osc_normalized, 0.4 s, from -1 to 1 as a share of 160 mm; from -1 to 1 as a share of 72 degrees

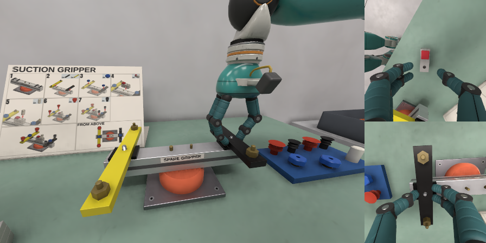R 373 -241 103, 0 0 -100, 26 97 0, 24, tips 0 -21 145, 12 20 146, -12 20 146. L 381 179 102, 0 0 -100, 95 32 0, 48, tips 0 33 146, 12 -32 147, -12 -32 147. Base. Head -24 20. Camera 193 -38 228, 86 -38 -34, -41 -91 0

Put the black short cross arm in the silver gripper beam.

[0.000, 0.000, -0.018, 0.000, 0.000, 0.000, 0.56, 0.000, -0.171, 0.069, 0.000, 0.136, 0.045, 0.000, 0.139, 0.044, 0.000, 0.000, 0.000, 0.000, 0.000, 0.000, 0.23, 0.000, 0.000, 0.000, 0.000, 0.000, 0.000, 0.000, 0.000, 0.000, 0.000, 0.000, 0.000, 0.000, 0.000]
